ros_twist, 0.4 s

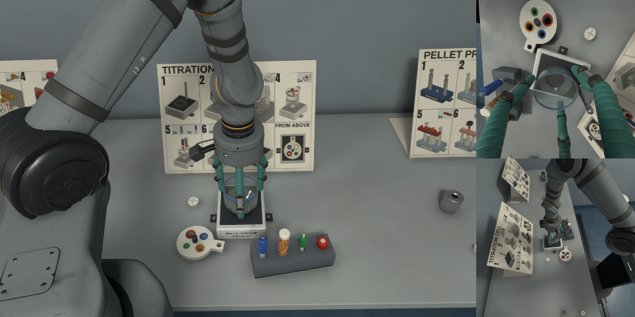R 456 -183 90, 0 0 -100, 50 86 0, 89. Base. Camera -68 -196 702, 73 2 -69, 0 -100 -3

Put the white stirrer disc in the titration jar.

twist: {linear: {x: 0.000, y: 0.005, z: 0.077}, angular: {x: 0.00, y: 0.00, z: 0.00}}
gripper: {position: 0.089}
cmd_vel: {linear: {x: 0.000, y: 0.000}, angular: {z: 0.000}}
